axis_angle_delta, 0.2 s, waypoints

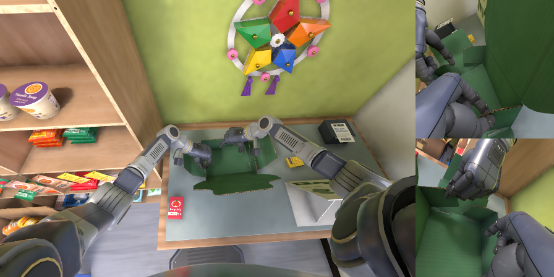R 505 -153 956, 3 3 -100, 36 93 4, 51, tips 15 2 125, 15 92 127, 6 44 74, -10 40 66, -21 39 59. L 439 -29 929, -21 -8 -97, -4 100 -7, 0, tips 17 -40 123, 17 -51 125, 6 -45 63, -10 -42 56, -22 -42 51. Base. Head -6 57. Camera 101 -7 1688, 54 -5 -84, -10 -99 0

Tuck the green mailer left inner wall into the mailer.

right position: -0.6 -4.3 2.8; rotation: 0.24 -0.09 -0.97 6.2; gripper: 4.5; thumb: 0.1 0.6 0.1; index: 0.1 -0.9 0.0; middle: 0.0 0.0 -0.1; ring: 0.0 0.0 -0.1; little: 0.0 0.0 -0.1
left position: -0.2 0.2 -1.0; rotation: 0.98 -0.19 -0.07 0.6; thumb: 0.2 -3.0 -1.6; index: 0.7 3.1 -1.8; middle: 0.0 0.0 0.0; ring: 0.0 0.0 0.1; little: 0.1 0.1 0.1
